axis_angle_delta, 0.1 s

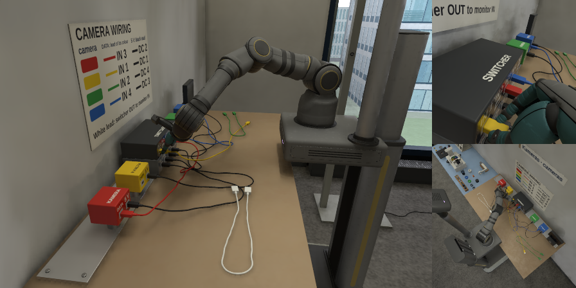R 556 225 92, 55 -2 -83, -2 -100 1, 3, tips 12 29 103, 13 51 105, 6 38 52. Base. Camera 272 1054 495, 13 -90 -41, -99 -14 1

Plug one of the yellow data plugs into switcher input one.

position: -0.1 -0.1 0.0; rotation: 0.06 0.00 1.00 3.2; gripper: 0.0; thumb: 0.7 2.4 -1.1; index: 0.6 -2.8 -1.4; middle: 0.0 0.0 0.0
base: 0.0 0.0 0.0
